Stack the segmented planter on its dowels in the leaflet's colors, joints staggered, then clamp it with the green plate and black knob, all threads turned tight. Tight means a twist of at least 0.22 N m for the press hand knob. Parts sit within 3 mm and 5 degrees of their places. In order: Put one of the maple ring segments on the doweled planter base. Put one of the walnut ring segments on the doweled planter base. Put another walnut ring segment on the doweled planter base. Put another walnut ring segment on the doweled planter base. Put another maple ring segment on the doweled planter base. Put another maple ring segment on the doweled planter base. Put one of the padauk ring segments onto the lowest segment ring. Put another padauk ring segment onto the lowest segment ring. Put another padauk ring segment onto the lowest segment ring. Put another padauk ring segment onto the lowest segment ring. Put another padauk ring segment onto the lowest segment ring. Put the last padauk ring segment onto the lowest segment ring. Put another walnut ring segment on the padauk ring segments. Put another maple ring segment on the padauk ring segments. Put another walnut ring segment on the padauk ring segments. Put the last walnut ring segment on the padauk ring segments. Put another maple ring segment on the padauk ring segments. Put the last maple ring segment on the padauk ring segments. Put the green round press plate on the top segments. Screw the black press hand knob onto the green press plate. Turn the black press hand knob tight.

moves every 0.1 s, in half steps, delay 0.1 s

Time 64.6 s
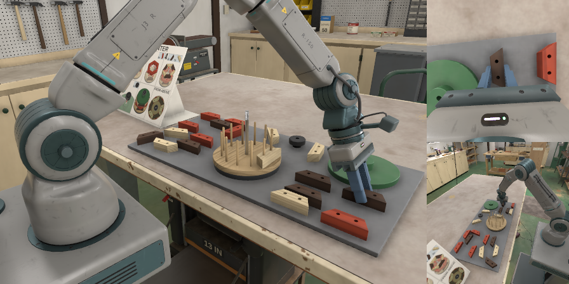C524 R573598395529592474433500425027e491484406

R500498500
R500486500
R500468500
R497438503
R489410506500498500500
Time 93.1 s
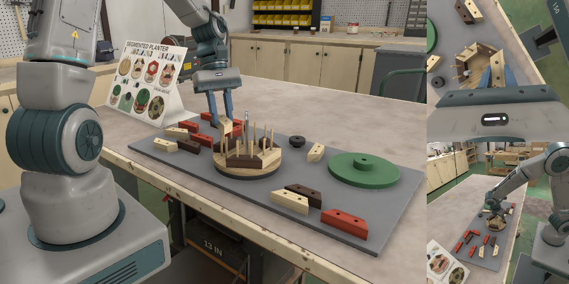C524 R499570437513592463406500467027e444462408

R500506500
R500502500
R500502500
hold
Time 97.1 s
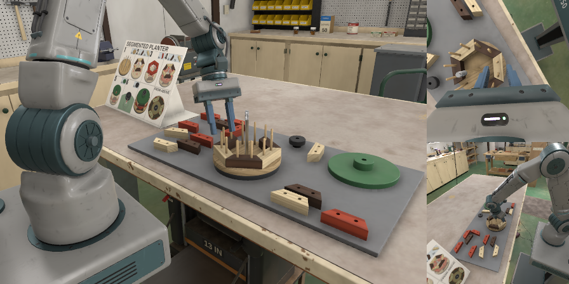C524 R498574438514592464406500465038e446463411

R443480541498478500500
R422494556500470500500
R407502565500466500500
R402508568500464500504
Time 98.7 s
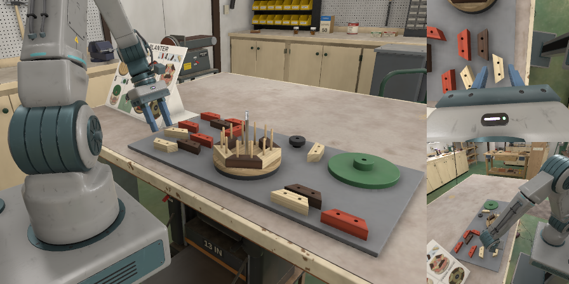C524 R455584470531592476440499420046e428468422

R498514498502498500495
R498528498502498498493
R498542500
R498548502
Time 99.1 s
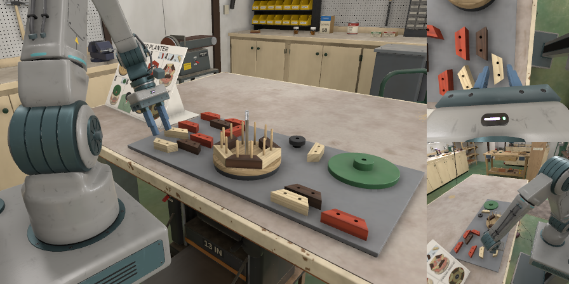C524 R454588470532592477441501419039e428469423

R498548500
R500540498
R500524498
R500512500500500500479
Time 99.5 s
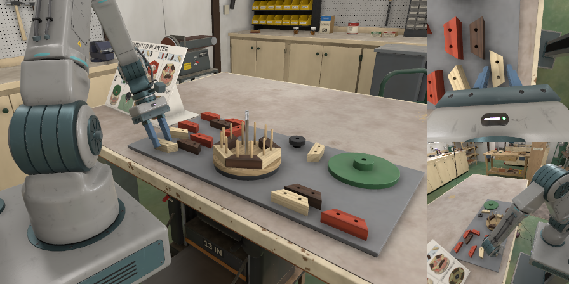C524 R454597470532592477441500419039e427474429

R500504500
hold
hold
hold
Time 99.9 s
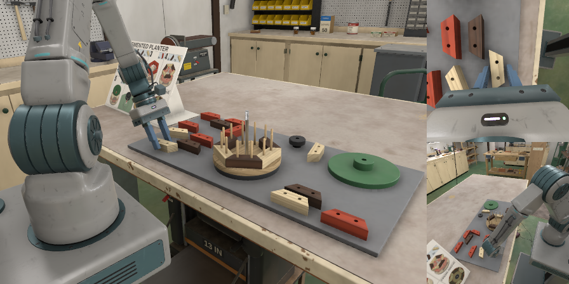C524 R454598470532592477441500419039e427474430

hold
R500500500
hold
R500498500
R500490500
R500476500
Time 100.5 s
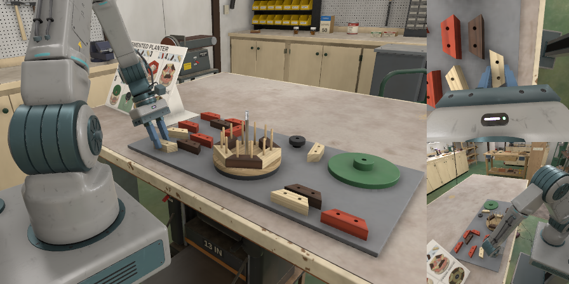C524 R454598470532592477441500419027e427474430

R500456500
R504436499
R518422496500496500500
R536416494500492500500
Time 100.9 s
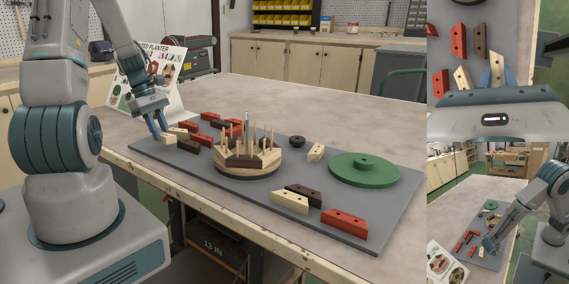C524 R454590470532592477441501419027e428470425

R571420489500486500500
R603430486500480500500
R627452481500474500500
R637472479500472500500
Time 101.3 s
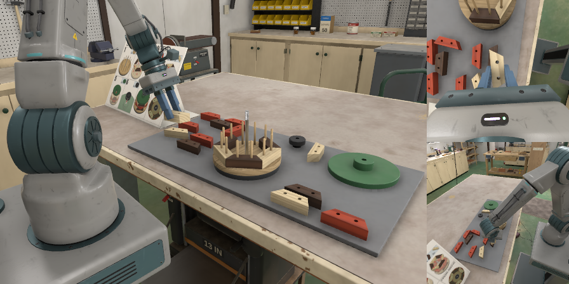C524 R468573467534592481449501414027e433463413

R642488478500472500500
R641496478500472500500
R633500480500472500500e540504498
R617500483500474498500
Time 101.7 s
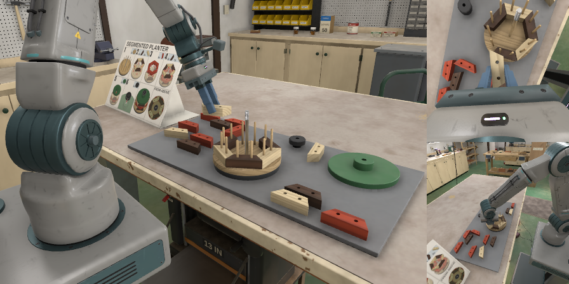C524 R497570462536592488468500405027e443461408

R585500488502482498500
R554500493502490500500
R524504497500494500500
R506508499
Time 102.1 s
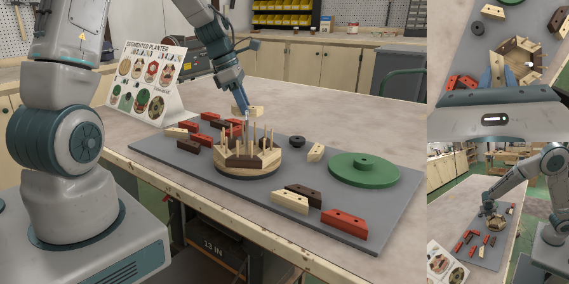C524 R516570459538592493481500402027e450463408

R498510500
R498506500
R500504500
hold
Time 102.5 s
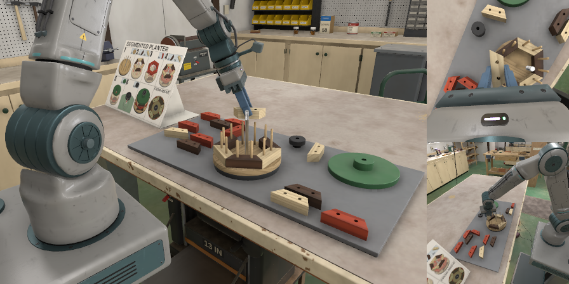C524 R517571459538592493483500402027e451463409

R500502500
hold
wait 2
R500502498
R498504498
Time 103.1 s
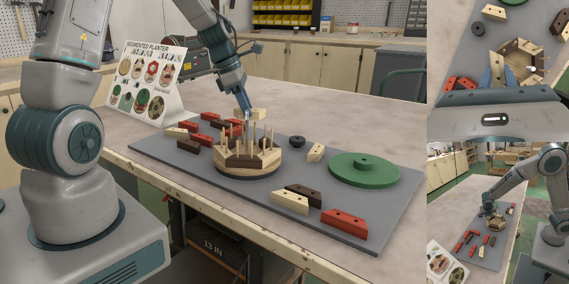C524 R517572459538592493483500402027e451463409

R498508498
R500512498
R502516498
R500520500
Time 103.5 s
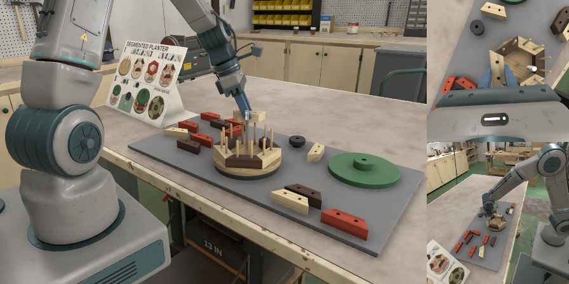C524 R517574459538592493483500402027e451464410

R500528500
R500540500
R500550498
R500554500
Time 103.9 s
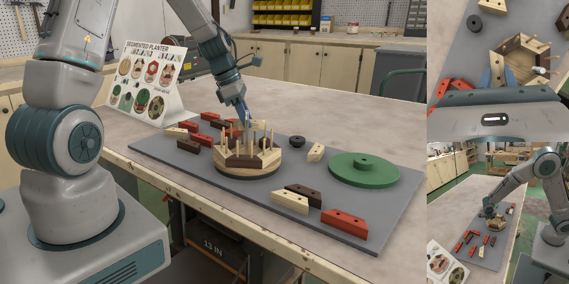C524 R517581459538592493483500402027e452466414

R500552500
R500542500
R500526500
R500512500
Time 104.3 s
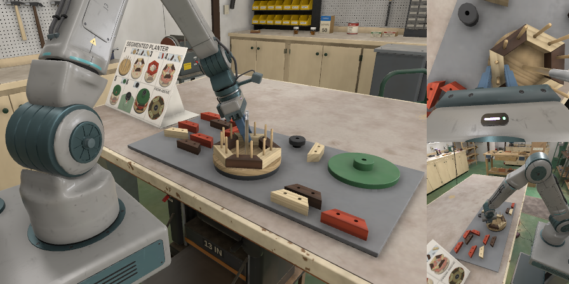C524 R517591459538592493482500402027e454470420

R500504498
hold
hold
R500500500500500500500
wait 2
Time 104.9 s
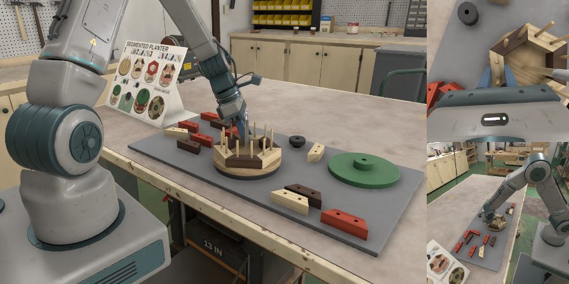C524 R517591459539592493483500401027e454471421

hold
R502500500500500500511
hold
hold
hold
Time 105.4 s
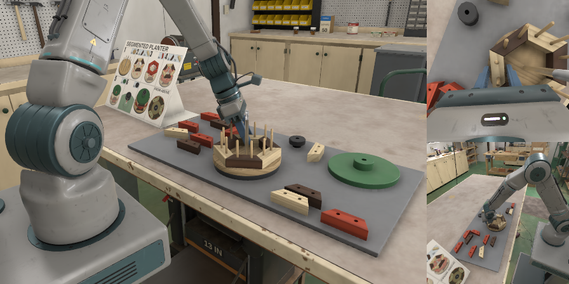C524 R517591459539592493483500401038e454471421

R498492500
R498476498500502502500
R498450498
R500418498
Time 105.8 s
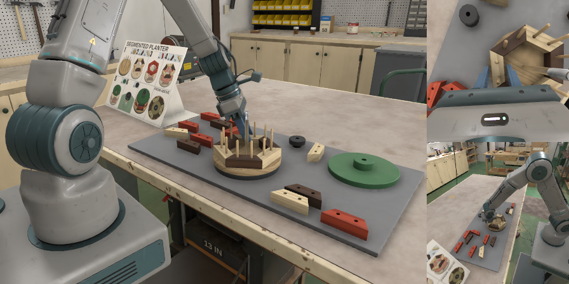C524 R517588459539592493482500402038e454470420

R497406503500502500500
R485422507500506500500
R467452519500514500500
R444480533498526500500
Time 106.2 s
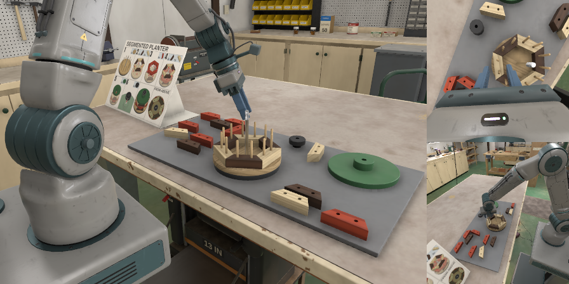C524 R515571460538592493479501402038e451463410

R423504543498538500504
R410524550500544500500
R405540551500546500504
R410552548500544500500
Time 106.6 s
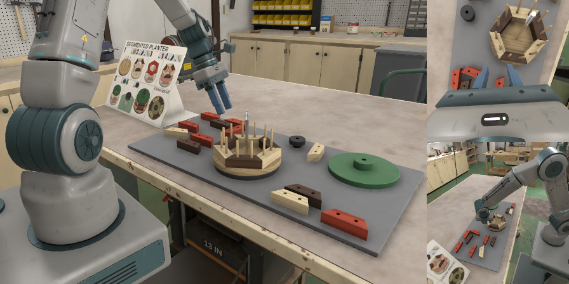C524 R498573469535592482453501412046e445465416

R423554541500536500500
R447544530500524502500e479532547
R469528517500514502500
R487514505
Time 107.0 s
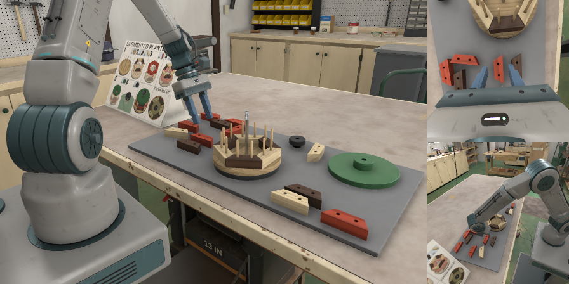C524 R484583477529592475434500425046e441473428

R498508500500502500500
hold
hold
hold
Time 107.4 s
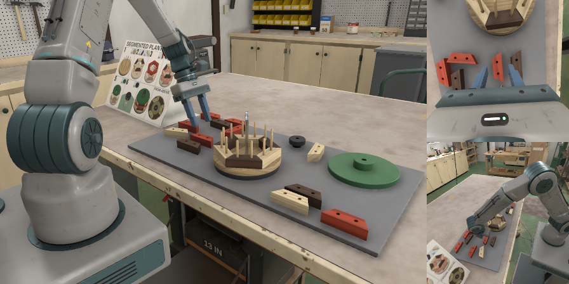C524 R483584478529592474433500426046e440475430

R502512500500498500500
R502528502
R502544502500498500500
R502550502500498500500
R502546500
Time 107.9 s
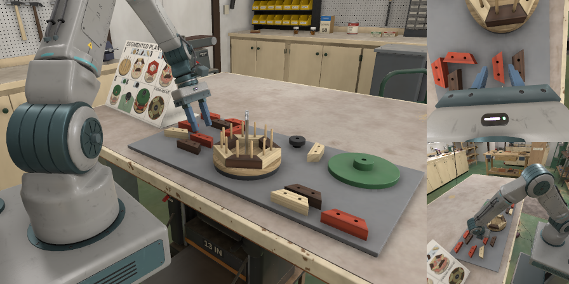C524 R484590478529592474433500425046e440477433

R502538500
R500526498
R500514498500500500472
hold
